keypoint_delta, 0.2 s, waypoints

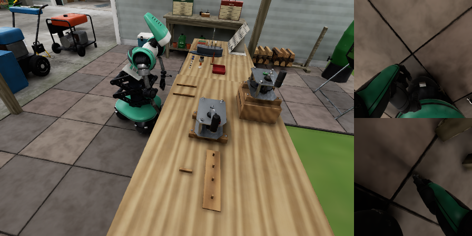R -161 1374 1462, -74 67 9, 64 73 -24, 28, tips 55 104 74, 26 140 101, 4 154 101, -17 145 97, -40 123 85. L -131 1176 2075, -16 47 -87, -9 -88 -46, 21, tips 17 -22 107, 17 -72 108, 6 -44 74, -10 -40 66, -22 -39 59. Base. Camera 1447, 3 62 78, 100 -5 0

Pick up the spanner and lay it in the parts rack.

R500500500503503499497496501t500500500i500503496m500499501r500500500l500500500 L500500500501504502500496498i500501500m500500500r500500500l500500499 B494501500
